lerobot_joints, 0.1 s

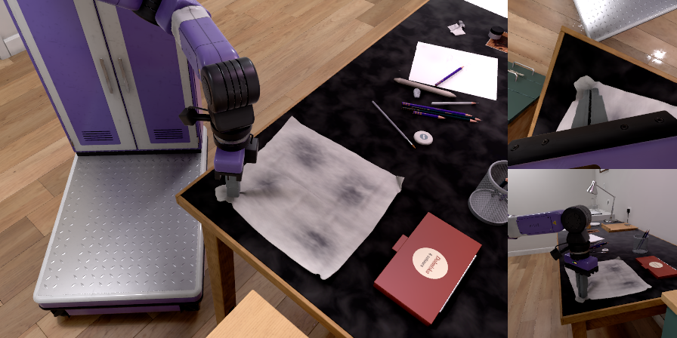R joints 41 -56 -78 118 -55 -97 -62, 409 373 763, 0 0 -100, -99 15 0, 1. Torso joints 408. Camera 920 382 1436, -64 4 -77, 5 100 1
{"j1.pos": 41.1, "j2.pos": -56.1, "j3.pos": -78.2, "j4.pos": 118.2, "j5.pos": -55.1, "j6.pos": -96.6, "j7.pos": -62.2, "grip.pos": 1, "t1.pos": 407.6}

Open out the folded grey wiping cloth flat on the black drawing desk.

{"j1.pos": 41.3, "j2.pos": -56.0, "j3.pos": -78.1, "j4.pos": 117.6, "j5.pos": -54.9, "j6.pos": -96.2, "j7.pos": -61.9, "grip.pos": 2, "t1.pos": 407.3}
